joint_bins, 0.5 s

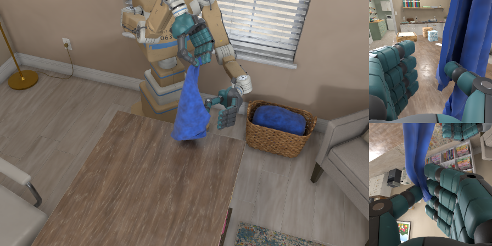R joints 106 28 48 25 -107 -89, 769 -192 1315, 66 12 -74, -21 98 -3, 0, tips 0 -26 177, 43 0 182, 14 0 182, -14 0 182, -43 0 182. L joints 65 3 48 87 -48 20, 813 -131 1014, 45 -89 1, -89 -45 0, 51, tips 0 40 180, 43 -37 184, 14 -37 184, -14 -37 184, -43 -37 184. Torso joints 367. Camera 1728 -751 2145, -61 31 -73, 45 89 0

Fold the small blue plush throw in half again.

128 128 128 128 128 128 0 128 128 128 128 128 128 128 128 128 128 128 128 128 128 128 124 126 136 122 128 133 84 128 128 128 128 128 128 128 128 128 128 128 128 128 128 128 128
